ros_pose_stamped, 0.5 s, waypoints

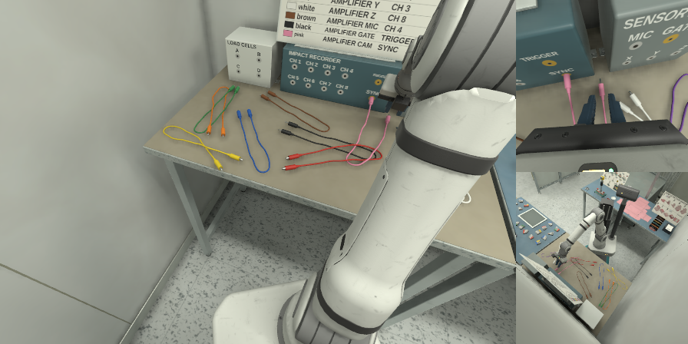R 517 -353 62, 39 -31 -87, -62 -78 0, 22. Base. Head -10 49. Camera 0 136 475, 64 -11 -76, -17 -98 0
pose: {position: {x: 0.5167, y: -0.3528, z: 0.0616}, orientation: {x: 0.911, y: -0.319, z: 0.245, w: 0.085}}
gripper: {position: 0.0219}
base: {forward: 0.0000, left: 0.0000, turn_left: 0.000}
head: {pan: -0.175, tilt: 0.859}

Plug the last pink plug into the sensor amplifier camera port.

pose: {position: {x: 0.5341, y: -0.3666, z: 0.0124}, orientation: {x: 0.918, y: -0.296, z: 0.250, w: 0.080}}
base: {forward: -0.0001, left: 0.0000, turn_left: 0.000}
